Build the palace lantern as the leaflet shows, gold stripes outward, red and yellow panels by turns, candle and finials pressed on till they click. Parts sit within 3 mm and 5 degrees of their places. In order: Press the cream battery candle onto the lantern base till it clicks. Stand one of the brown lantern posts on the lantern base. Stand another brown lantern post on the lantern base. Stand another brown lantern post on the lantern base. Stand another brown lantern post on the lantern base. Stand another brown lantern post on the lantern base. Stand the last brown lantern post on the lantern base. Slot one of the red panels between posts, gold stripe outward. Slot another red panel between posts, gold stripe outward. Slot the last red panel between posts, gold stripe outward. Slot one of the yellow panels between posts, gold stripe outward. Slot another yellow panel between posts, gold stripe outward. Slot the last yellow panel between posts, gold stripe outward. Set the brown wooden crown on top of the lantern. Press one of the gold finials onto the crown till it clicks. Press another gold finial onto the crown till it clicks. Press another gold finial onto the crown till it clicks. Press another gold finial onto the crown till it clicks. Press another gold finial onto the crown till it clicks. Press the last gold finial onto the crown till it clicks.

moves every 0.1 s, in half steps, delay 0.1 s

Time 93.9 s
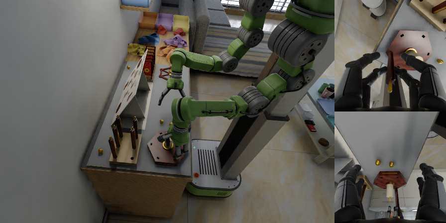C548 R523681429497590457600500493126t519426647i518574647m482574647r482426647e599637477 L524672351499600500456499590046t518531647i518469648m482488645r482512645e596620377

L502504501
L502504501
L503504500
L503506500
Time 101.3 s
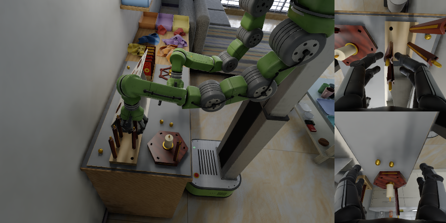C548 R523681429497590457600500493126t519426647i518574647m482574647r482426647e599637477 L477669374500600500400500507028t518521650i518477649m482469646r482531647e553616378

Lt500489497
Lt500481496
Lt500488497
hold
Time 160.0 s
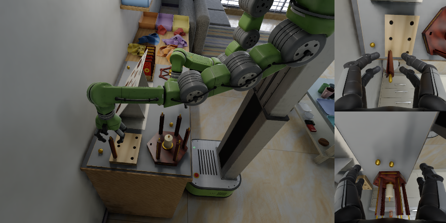C548 R523681429497590457600500493126t519426647i518574647m482574647r482426647e598640477 L455669360500600501600500493047t518531647i518469646m482471647r482529646e532602371

Lm500518494r500482494
Lm500517493r500483493
Lm500517492r500483492
hold
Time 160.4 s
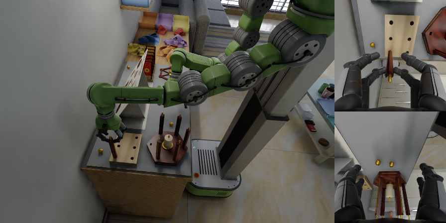C548 R523681429497590457600500493126t519426647i518574647m482574647r482426647e598640477 L455669360500600501600500493047t518531647i518469646m482487643r482514643e532602371

hold
hold
L504484501
L506468502
L504450501499502502500
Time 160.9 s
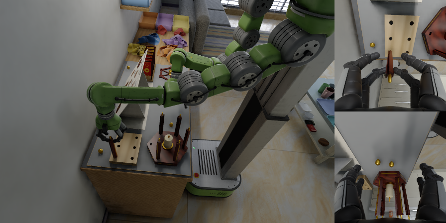C548 R523681429497590457600500493126t519426647i518574647m482574647r482426647e598640477 L455668360500600501600500493047t518531647i518469646m482487643r482513643e532602371

L507442501500506500500
L514456501500518500500
L520480503500530500500
L523496506498536499500
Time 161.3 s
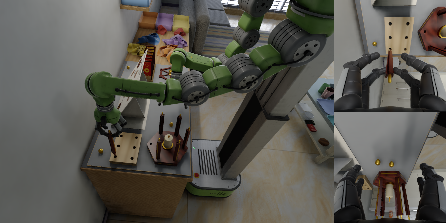C548 R523681429497590457600500493126t519426647i518574647m482574647r482426647e598640477 L456658360499600501599501487047t518531647i518469646m482487643r482513642e533602371

L523498506498538499500
L523498506500538497500
L523498506501538498500
L523498506500538500500
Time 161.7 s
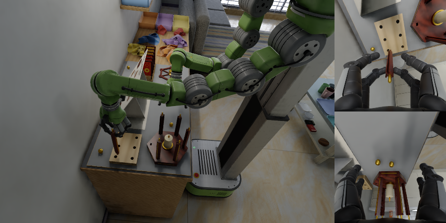C548 R523681429497590457600500493126t519426647i518574647m482574647r482426647e598640477 L460658361500600500592500461047t518531647i518469646m482487643r482513642e537606372

L523496506500536500500
L523496506500536500500
L522496505498538499500
L522496505498538499500
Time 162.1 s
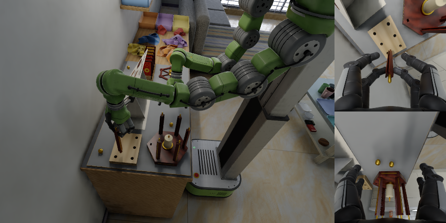C548 R523681429497590457600500493126t519426647i518574647m482574647r482426647e598640477 L465657362499600501578501437047t518531647i518469646m482487643r482513642e541609372

L523496506500536500500
L526498506500536500500
L525498504500536500500
L523496506498538499500
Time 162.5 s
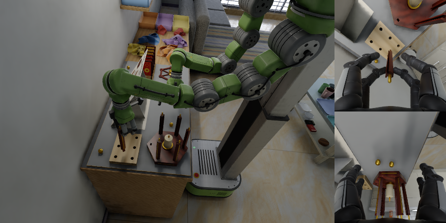C548 R523681429497590457600500493126t519426647i518574647m482574647r482426647e598640477 L469657364499600500557500418047t518531647i518469646m482487643r482513642e545612373

L522494505498538499500
L521496506500536500500
L519496505501536498500
L519496505501536498500
